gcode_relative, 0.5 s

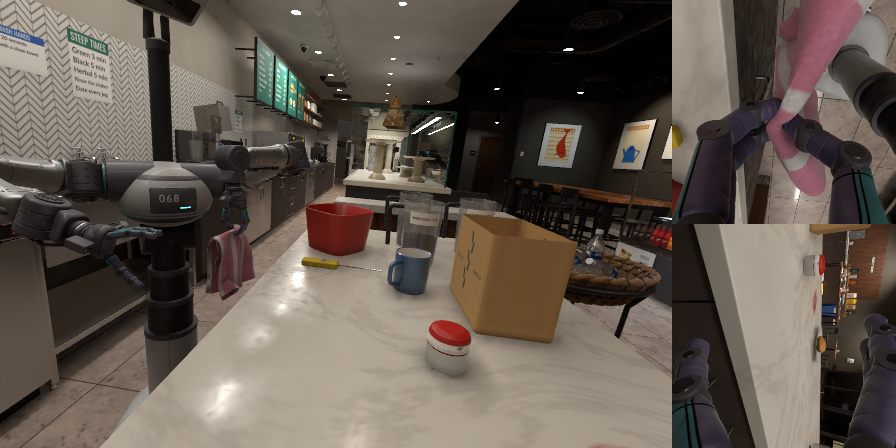R 443 -107 982, 60 73 -34, 24 24 94, 83, tips 0 -50 96, 8 49 97, -8 49 97. L 301 97 975, 4 4 -100, -71 -71 -5, 0, tips 0 4 93, 8 -5 95, -8 -5 95. Camera 1007 -164 1176, -76 61 -22, 61 79 8

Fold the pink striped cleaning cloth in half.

T2 G91 G1 X15.6 Y15.2 Z-43.0 A-2.1 B2.0 C-0.1 S0.0
